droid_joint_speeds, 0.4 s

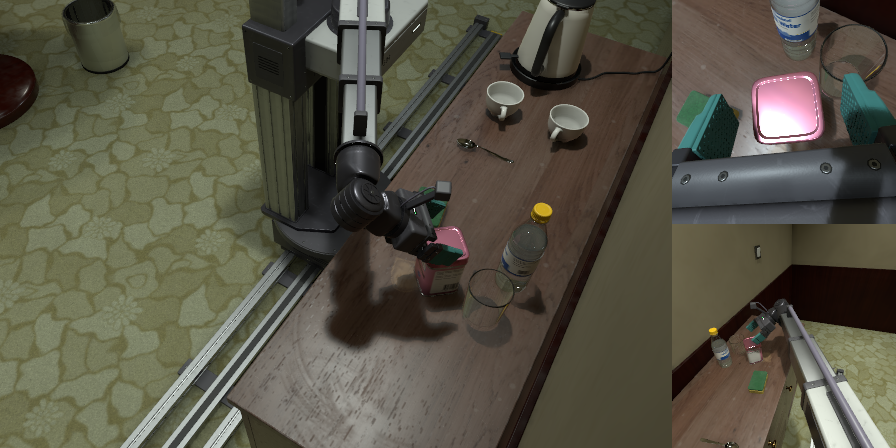R joints 61 139 139 57 -100 83, 496 -492 156, 63 55 -54, 66 -76 0, 94. Torso joints 585. Camera 647 -1121 954, -31 54 -78, 85 52 2

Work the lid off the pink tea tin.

[0.02, -0.002, -0.002, 0.00, -0.01, -0.01, 0.00, 0.000]
